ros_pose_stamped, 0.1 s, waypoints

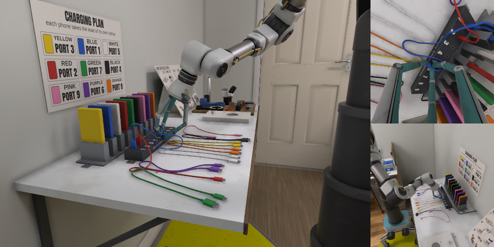R 545 -188 42, 45 0 -89, 89 0 45, 9, tips 0 -20 202, 5 4 201, -5 2 201. Base. Camera 214 562 286, 30 -92 -25, -95 -30 -2
pose: {position: {x: 0.5447, y: -0.1882, z: 0.0419}, orientation: {x: 0.688, y: 0.688, z: 0.164, w: 0.163}}
gripper: {position: 0.0087}
thumb: {thumb_x: 0.0000, thumb_y: -0.0204, thumb_z: 0.2017}
index: {index_x: 0.0055, index_y: 0.0036, index_z: 0.2013}
middle: {middle_x: -0.0047, middle_y: 0.0025, middle_z: 0.2007}
base: {forward: 0.0000, left: 0.0000, turn_left: 0.000}

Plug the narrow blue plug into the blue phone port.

pose: {position: {x: 0.5459, y: -0.1895, z: 0.0375}, orientation: {x: 0.688, y: 0.688, z: 0.162, w: 0.164}}
gripper: {position: 0.0001}
thumb: {thumb_x: 0.0000, thumb_y: -0.0069, thumb_z: 0.1972}
index: {index_x: -0.0050, index_y: -0.0028, index_z: 0.1958}
middle: {middle_x: 0.0047, middle_y: -0.0030, middle_z: 0.1962}
base: {forward: 0.0002, left: 0.0000, turn_left: 0.000}
